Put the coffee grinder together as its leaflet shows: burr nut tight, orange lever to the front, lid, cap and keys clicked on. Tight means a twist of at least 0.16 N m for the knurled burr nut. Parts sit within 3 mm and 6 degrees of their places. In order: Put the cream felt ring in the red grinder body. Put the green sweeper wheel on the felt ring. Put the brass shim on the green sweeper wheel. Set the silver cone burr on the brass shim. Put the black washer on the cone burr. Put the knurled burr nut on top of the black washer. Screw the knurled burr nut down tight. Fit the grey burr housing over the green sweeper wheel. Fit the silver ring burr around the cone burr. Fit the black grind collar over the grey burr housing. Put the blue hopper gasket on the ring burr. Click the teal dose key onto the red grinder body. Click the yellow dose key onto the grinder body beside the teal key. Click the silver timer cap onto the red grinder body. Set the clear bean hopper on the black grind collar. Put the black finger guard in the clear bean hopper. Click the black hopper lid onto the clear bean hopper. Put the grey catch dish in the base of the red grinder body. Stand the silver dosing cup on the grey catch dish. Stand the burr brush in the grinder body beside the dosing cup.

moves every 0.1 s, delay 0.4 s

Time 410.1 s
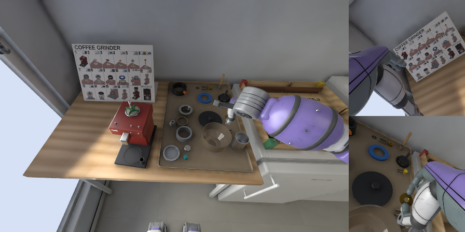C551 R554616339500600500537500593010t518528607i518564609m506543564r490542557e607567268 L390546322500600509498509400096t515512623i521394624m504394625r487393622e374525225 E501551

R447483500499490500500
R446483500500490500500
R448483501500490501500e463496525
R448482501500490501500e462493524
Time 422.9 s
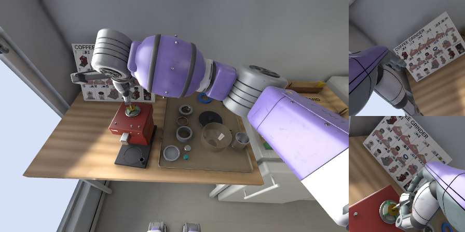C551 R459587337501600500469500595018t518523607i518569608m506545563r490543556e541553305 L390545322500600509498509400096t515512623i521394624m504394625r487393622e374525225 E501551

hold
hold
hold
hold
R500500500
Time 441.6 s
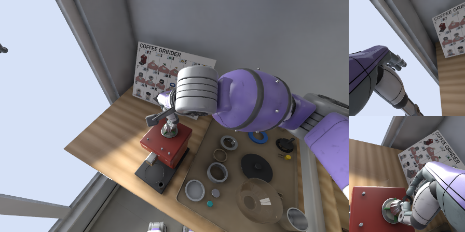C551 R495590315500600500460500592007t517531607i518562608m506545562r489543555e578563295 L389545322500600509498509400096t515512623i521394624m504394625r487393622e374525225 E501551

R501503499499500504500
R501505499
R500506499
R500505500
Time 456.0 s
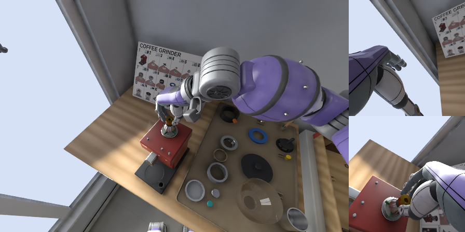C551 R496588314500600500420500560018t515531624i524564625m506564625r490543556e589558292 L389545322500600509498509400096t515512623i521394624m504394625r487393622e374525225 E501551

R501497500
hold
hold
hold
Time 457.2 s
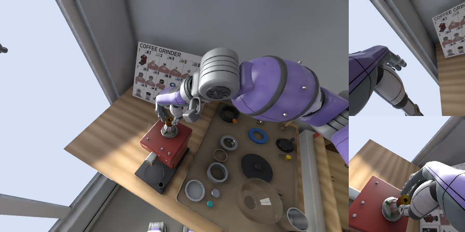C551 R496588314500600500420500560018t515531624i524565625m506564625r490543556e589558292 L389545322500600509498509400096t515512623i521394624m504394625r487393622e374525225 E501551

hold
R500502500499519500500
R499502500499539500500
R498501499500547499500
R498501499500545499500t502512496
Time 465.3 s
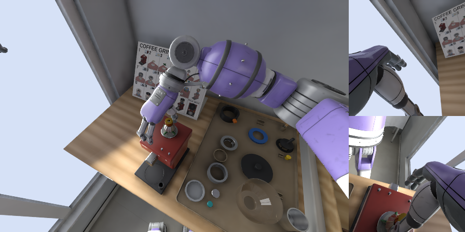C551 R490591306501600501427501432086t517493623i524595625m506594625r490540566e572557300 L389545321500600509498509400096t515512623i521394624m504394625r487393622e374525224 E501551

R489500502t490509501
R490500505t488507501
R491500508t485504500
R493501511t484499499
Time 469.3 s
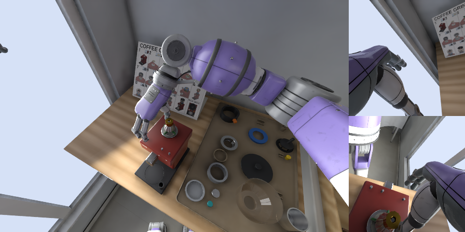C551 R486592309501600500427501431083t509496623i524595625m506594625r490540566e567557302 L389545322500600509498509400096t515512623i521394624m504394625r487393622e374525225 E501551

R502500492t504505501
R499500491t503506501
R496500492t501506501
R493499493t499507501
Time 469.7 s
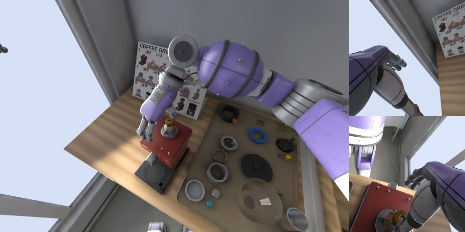C551 R490591307500600501427501431087t515493623i524595625m506594625r490540566e571557300 L389545322500600509498509400096t515512623i521394624m504394625r487393622e374525225 E501551

R491499494t497508501e495497503
R490500496t495509501
R490500501t493509501
R490500505t491508501
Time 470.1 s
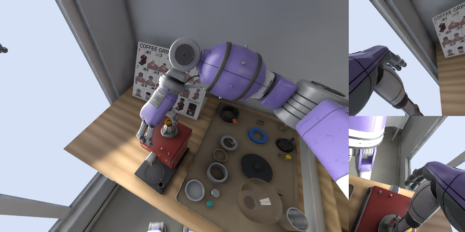C551 R489592305501600501427501432085t520494624i524595625m506594625r490540566e572558300 L389545322500600509498509400096t515512623i521394624m504394625r487393622e374525225 E501551

R491500508t488506501
R492501510t486503500
R495501512t484498499
R499501512t487493498
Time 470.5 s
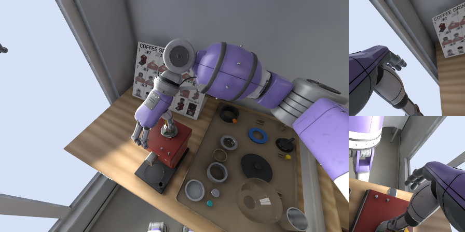C551 R486591304501600500426501432077t526502625i524595625m506594625r490540566e569557301 L389544322500600509498509400096t515512623i521394624m504394625r487393622e374525225 E501551

R501501513t491490498
R501501516t496489499
R500500512t504494500
R499500505t508498501
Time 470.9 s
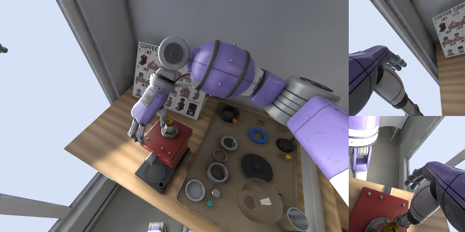C551 R484591307501600500427501432070t510509625i524595625m506594625r490540566e567557302 L390545322500600509498509400096t515512623i521394624m504394625r487393622e374525225 E501551

hold
hold
R509499506i500498500m500498500
R519498511t501506500i500492500m500493500
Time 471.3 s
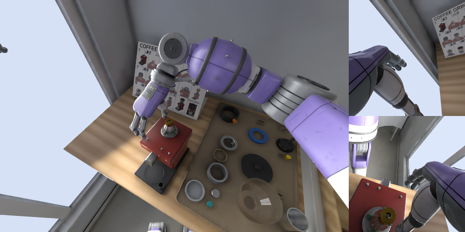C551 R484592312500600500427501432080t511499624i524595625m506594625r490540566e565556302 L389545322500600509498509400096t515512623i521394624m504394625r487393622e374525225 E501551

R527498509t501510500i500488500m500488500
R529499502t501510500i500488500m500488500
R519500499t500510500i500495500m500495500
R506500500t500503500i500496500m500496500
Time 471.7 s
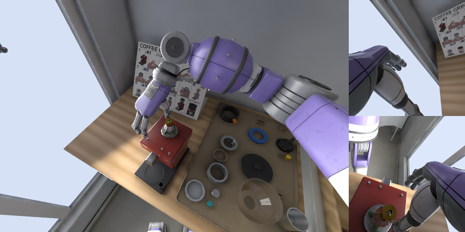C551 R488591314501600501427501431076t514501625i524592625m506592625r490540566e567556302 L389545322500600509498509400096t515512623i521394624m504394625r487393622e374525225 E501551

Rt500503500m500498500
Rt500505500i500495500m500495500
Rt500510500i500491500m500491500
Rt500511500i500488500m500488500
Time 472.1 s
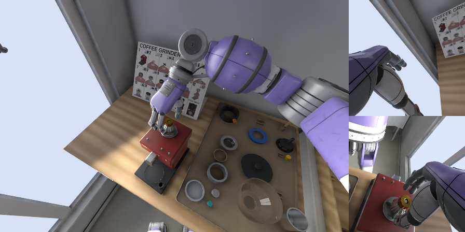C551 R495591314500600501427501432054t515512625i524581625m506581625r490540566e573556300 L389544322500600509498509400096t515512623i521394624m504394625r487393622e374525225 E501551

Rt500511500i500488500m500488500
Rt500511500i500488500m500488500
Rt500511500i500495500m500495500
Rt500502500i500499500m500495500
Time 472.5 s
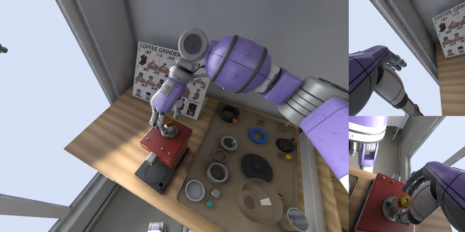C551 R495591315500600500427501432040t515519625i524573625m506574625r490540566e573556300 L389545322500600509498509400096t515512623i521394624m504394625r487393622e374525225 E501551

Rt501511496i499494498m500495497r500500499
Rt502522492i498487496m500489495r500500497
Rt502524491m500489494
Rt502521492m499490495r500500497
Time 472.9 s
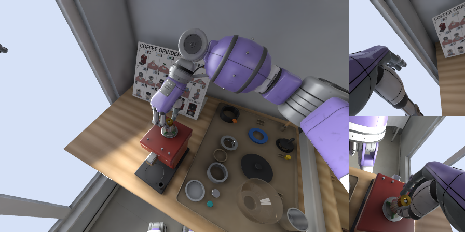C551 R495591315501600500427501432020t515528626i524564626m506563626r490540566e573556300 L389545322500600509498509400096t515512623i521394624m504394625r487393622e374525225 E501551

Rt503521493m499490496r500500497
hold
Rr500500497
hold
Rr500501497
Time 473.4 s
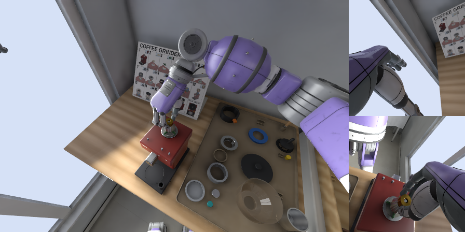C551 R495591315501600500427501431017t514529624i525563626m506562625r490540563e573556300 L390545322500600509498509400096t515512623i521394624m504394625r487393622e374525225 E501551

hold
R501499500
Rt504521493r500501499
hold
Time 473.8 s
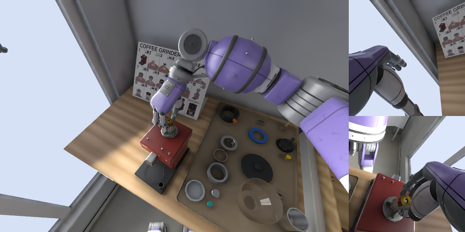C551 R495591315500600500427501431018t514529624i525562626m506562625r490540559e573556300 L389545322500600509498509400096t515512623i521394624m504394625r487393622e374525225 E501551

Rt504524491i497487495m500489495r500501499
Rt504522492m500490495
Rt505525491i497486495m499488495
R501499500500510500500t505529488i497484494m499486493
R501499500500529500500e524499490
R502499500500543500500
R501499500500547500500t507529489
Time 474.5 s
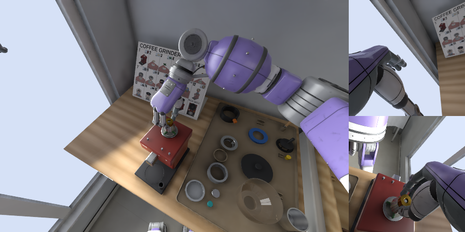C551 R495591315500600500427501431017t515529624i524563625m506562625r490543556e574556300 L389545321500600509498509400096t515512623i521394624m504394625r487393622e374525225 E501551

R501499501500548501500
R500499502501548501500t510528489m499483492
R501499502501550500500
R501499502501550500500
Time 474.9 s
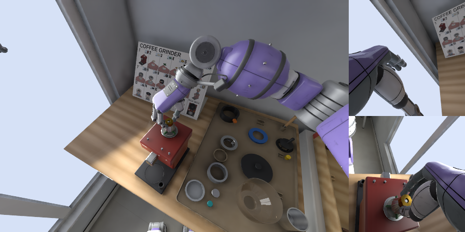C551 R496591315501600500405501469017t511530624i524562625m506564625r490543556e581556297 L389545322500600509498509400096t515512623i521394624m504394625r487393622e374525225 E501551

R501499503501542501500t513527489m500481492
R501500501500494500500
Rt519527490i497489496m499480491
hold
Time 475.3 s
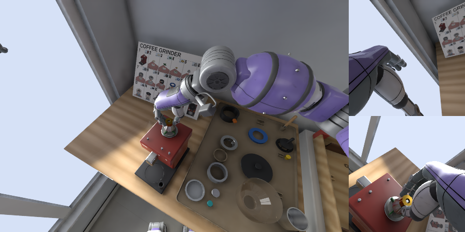C551 R496591314501600500407501536015t509532623i525560625m506565625r490543556e590556292 L389545322500600509498509400096t515512623i521394624m504394625r487393622e374525225 E501551

Ri496487495
hold
R500500500500502500500
R501499501500506501500t515527488i496486494
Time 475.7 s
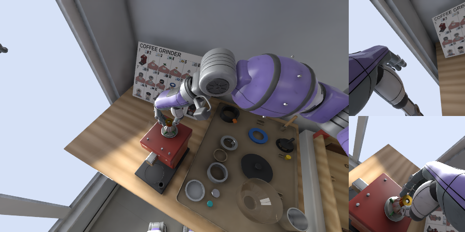C551 R496591314501600500408501538015t511532623i525560625m506564626r490543556e590556291 L389545322500600509498509400096t515512623i521394624m504394625r487393622e374525225 E501551

R502499502501511501500
R501499502501515500500t516528488
R500500500500498500500
hold
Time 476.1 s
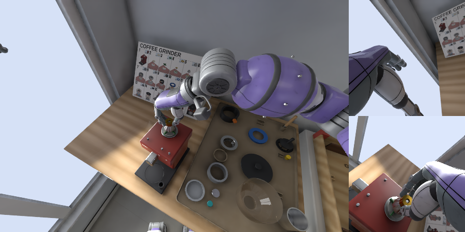C551 R496591314501600500408501540015t511532624i525560625m506564626r490543556e590556292 L390545322500600509498509400096t515512623i521394624m504394625r487393622e374525225 E501551

Rt509525489m499480490
Rt493519492i498488496m500483493
Rt490509497
R502500500500500500500i498488496m501485494
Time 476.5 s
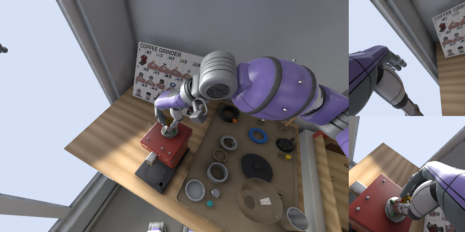C551 R495591314500600500410500543011t523535623i524559624m505564626r490543556e590557291 L390545322500600509498509400096t515512623i521394624m504394625r487393622e374525225 E501551

Rt490509496i498487495m500483493 L502499500
hold
Rt491510496i498486495m501483493
Rt493510496m501483492
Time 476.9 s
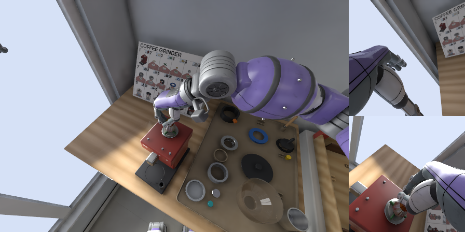C551 R495591314500600500410500543000t529551617i523557624m505561625r490543556e590557291 L390545322500600509498509400096t515512623i521394624m504394625r487393622e374525225 E501551

R505500499t493504499i499491497m501488494r500500501
R506500499500499499500t492487504i500504499m501500497r500499505
R507500500500484499500t490473506i501514500m501511499r500497507
R506500501500464499500t489469507i501515501m501513500r500498507
R506501504501452499500t487463508m500512501r500499505
R504500505500449500500t485476502i500505500m500505500r500500503
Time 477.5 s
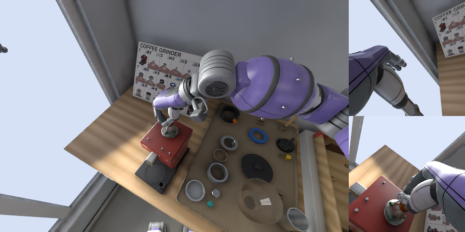C551 R494591314499600500409499542000t529551618i523556625m505560626r490543556e590557291 L390545322500600509498509400096t515512623i521394624m504394625r487393622e374525225 E501551

R501499503499447500500t494496500m500501500r500500502
R500498501500447500500t499505500m500499500
R500499500500449500500
R500500501500449500500t502504500m500499500
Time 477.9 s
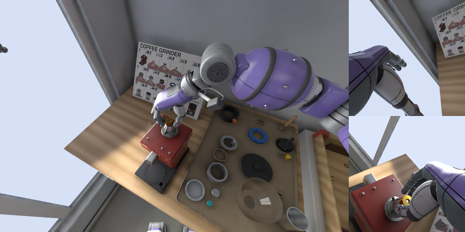C551 R496591314501600501400501501033t519523625i524571626m506572625r490540564e589554293 L389544322500600509498509400096t515512623i521394624m504394625r487393622e374525225 E501551

R500500501500449500500
R499499500500450499500e459482515
R499499500500466499500e473480510
hold
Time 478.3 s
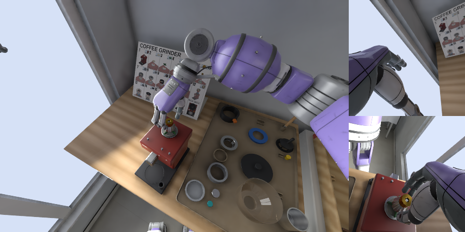C551 R497590315500600501428501431038t514520625i524573625m506573625r490540566e575554300 L389544322500600509498509400096t515512623i521394624m504394625r487393622e374525225 E501551

hold
R501501500500500499500t500502500i500499500m500498500
Rt500508500i500494500m500493500
Rt500512500i500489500m500488500
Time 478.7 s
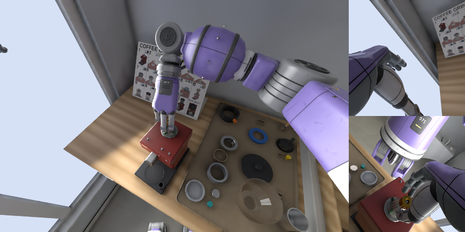C551 R497590315499600500485500401036t515521625i524573625m506572625r490540566e560548305 L390545321500600509498509400096t515512623i521394624m504394625r487393622e374525225 E501551

Rt500512500i500489500m500488500
R500500500t500505500i500496500m500501499
Rt500500499i500495500
Rt501511497i499497499m499491497r500500499
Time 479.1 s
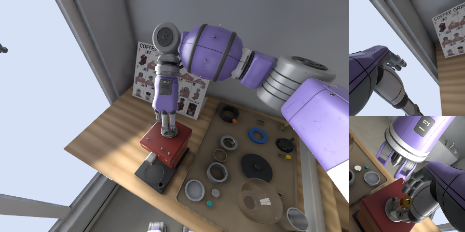C551 R497590315500600500488500401028t515526625i524569625m506569626r490540566e559548306 L389545322500600509498509400096t515512623i521394624m504394625r487393622e374525225 E501551

Rt502522492i498491497m499483495r500500497
Rt503525491i498490496m499482494
Rt503527489i498489496m499482493r500500497
Rt504530487i498488495m499481492r500500497
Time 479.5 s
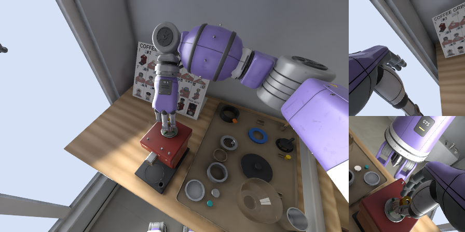C551 R497590315500600500488500401019t515531625i524562626m507569626r490540566e559548306 L389545322500600509498509400096t515512623i521394624m504394625r487393622e374525225 E501551

Rt504531487i498487495m500480492r500500497
Rt504530487r500500497
R499500500500502500500r500501497
R499500500501517500500t503525490i498491496m498483493
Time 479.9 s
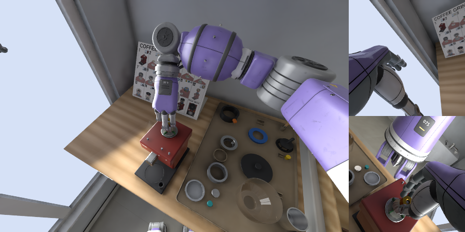C551 R497590315500600500488500401016t515532624i524560625m506566626r490540563e559548306 L389544322500600509498509400096t515512623i521394624m504394625r487393622e374525225 E501551

R499501500501536500500t502522492i498492497m498484494r500501498
R499501501500548500500t504525490i498491497m498482493r500501498e540506489
R497501501500550501500t508528489m498479492
R496501502500541501500t507529487i498492497m497477490r500501499
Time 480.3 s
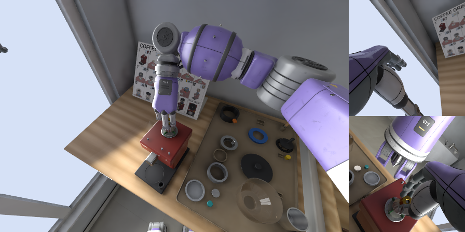C551 R497590315500600500487500401015t515532624i524560625m508566626r490540559e559548306 L389544322500600509498509400096t515512623i521394624m504394625r487393622e374525225 E501551

R497500503500527501500i498494498m497476490r500501499
R497501504500520501500m497475489
R497501504501518500500t511528488i499497499
R500500501500494499500
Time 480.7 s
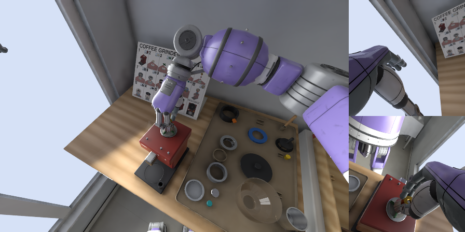C551 R497590315501600501433501426012t513534624i524556623m508568627r490542557e573550302 L389544322500600509498509400096t515512623i521394624m504394625r487393622e374525225 E501551

hold
R497500503t513529487m496474488
hold
hold
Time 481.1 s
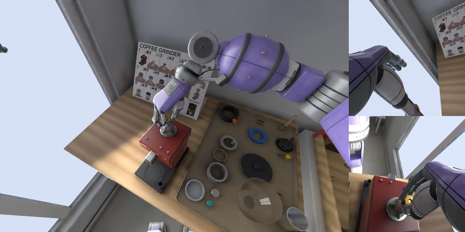C551 R496590314500600500413500451010t509535623i523553623m509569627r490543556e581551299 L389544322500600509498509400096t515512623i521394624m504394625r487393622e374525225 E501551

Rt512528488i498498499m498476489
hold
R499500501500500500500t512527489
hold
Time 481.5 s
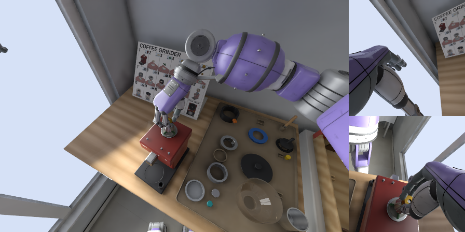C551 R497590314501600499420501441011t512535623i524554623m507568627r490543556e579551299 L389544322500600509498509400096t515512623i521394624m504394625r487393622e374525225 E501551

Rt499517493i500497499m499475489
Rt496513493i499490496m500484493
hold
Rt497513493i498489496m502489495
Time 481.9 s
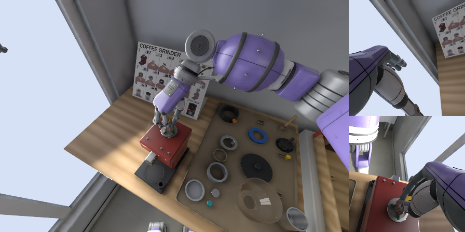C551 R497590313501600499420500440003t522542622i522553623m506567626r490543556e579551299 L389544322500600509498509400096t515512623i521394624m504394625r487393622e374525225 E501551

L500500501
Rm500487494
R501499505t496508496i499492497m500490495r500500501
R500499506501502500500t494493502i500502500m500501499r500498505
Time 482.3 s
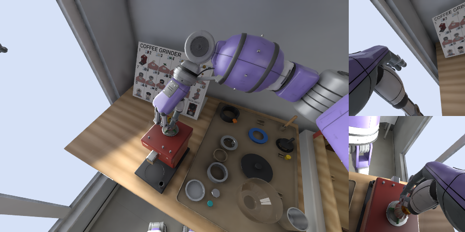C551 R497590313501600499420500440000t522549620i523558624m505559625r490543556e579551300 L389544322500600509498509400096t515512623i521394624m504394625r487393622e374525225 E501551

Rt493477504i501512501m500511500r500498508
R500498506501500500500t492472505i501515501m500514501r500500507
Rt490469505m500512501r500499506
Rt488468504m500506500
R502497505500501500500t486469502m500501500
R503490505t485472502i500497500m500496500
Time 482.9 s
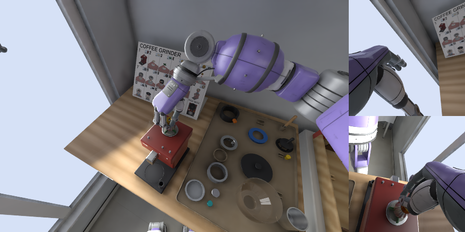C551 R497590313501600499419500441001t524546620i523561625m506563625r490541560e579551300 L389544322500600509498509400096t515512623i521394624m504394625r487393622e374525225 E501551

R513487499t486470499i500503500m500502500
R527491489501500501500t489474496i500509500m500509500
R538504480501501500500t503493500i500515500m500515500
R542517477500501500500t507500502i500517500m500517500
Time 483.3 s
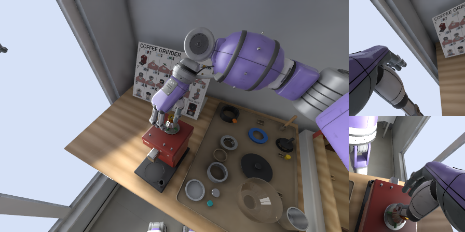C551 R496589313501600499419500441031t520528623i524573625m506574625r490540566e579551300 L389544322500600509498509400096t515512623i521394624m504394625r487393622e374525225 E501551

R541528479499501500500t507499502i499517500m500517500e539508468
R540535481t504496501i499512500m500512500
R537538482500501500500
R536541480i500502500
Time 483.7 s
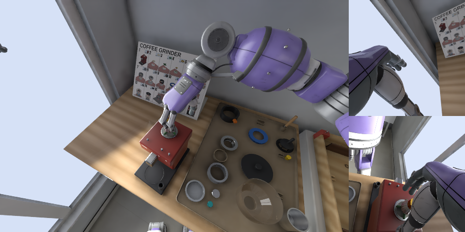C551 R506586309500600501418501442070t507496622i524581626m506581625r490540566e589550294 L389544322500600509498509400096t515512623i521394624m504394625r487393622e374525225 E501551

R535542482500501500500
R533543485500501500500
R530543487500501500500
R527543489
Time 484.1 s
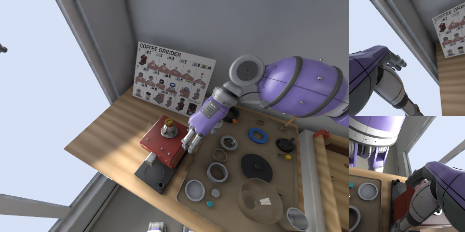C551 R523600301500600500417500444089t515494624i523599626m506598626r490540566e604554280 L389544322500600509498509400096t515512623i521394624m504394625r487393622e374525225 E501551

R519537492
R509528496
R502517498e499503500
R500508500
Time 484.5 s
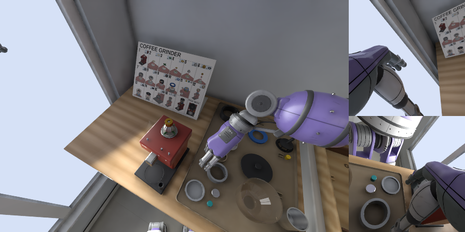C551 R539621293499600500417500445090t515494625i523600626m506599626r490540566e613558264 L389544322500600509498509400096t515512623i521394624m504394625r487393622e374525225 E501551

hold
hold
R500500500
R499506499500501500500
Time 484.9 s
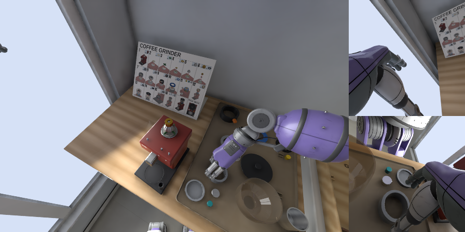C551 R542631292499600500417500445090t515494625i523600626m506599626r490540566e613560263 L389544322500600509498509400096t515512623i521394624m504394625r487393622e374525225 E501551

R499514497
R499520496
R499521497
R500517498
R500512499t500502500i500498500m500498500
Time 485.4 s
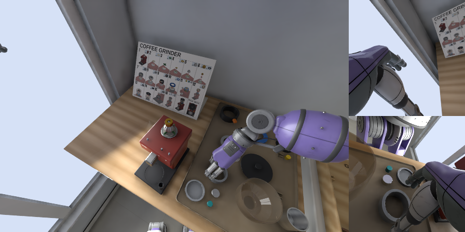C551 R542632292500600501416500445090t515494625i523600626m506599626r490540566e613560263 L389544322500600509498509400096t515512623i521394624m504394625r487393622e374525225 E501551

R500507500t500507500i500492500m500492500
Rt500511500i500489500m500489500
Rt500510500i500490500m500489500
Rt500510500i500491500m500495500
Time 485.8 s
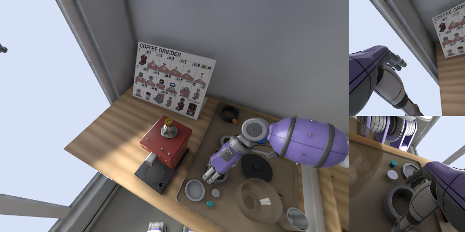C551 R542640290500600500416500446090t515494625i523600626m506599626r490540566e612564263 L389544322500600509498509400096t515512623i521394624m504394625r487393622e374525225 E501551

Rt500499500i500501500m500500499
R499499501t500506500i500499500m500497499r500500499
Rt500513500i500496500m500493499r500500497
Rt501518499i499492500m500491499
